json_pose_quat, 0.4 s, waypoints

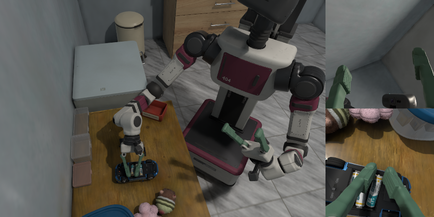R 565 -208 67, 59 39 -71, 62 -78 9, 13. L 390 87 383, 18 -66 73, 22 75 62, 100. Camera 827 75 909, -56 -33 -76, -53 84 3
{"right": {"position": [0.565, -0.208, 0.067], "rotation": [0.089, -0.866, -0.323, -0.373], "gripper": 0.013}, "left": {"position": [0.390, 0.087, 0.383], "rotation": [0.927, 0.345, 0.123, -0.074], "gripper": 0.100}}

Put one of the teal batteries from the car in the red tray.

{"right": {"position": [0.565, -0.208, 0.090], "gripper": 0.011}}
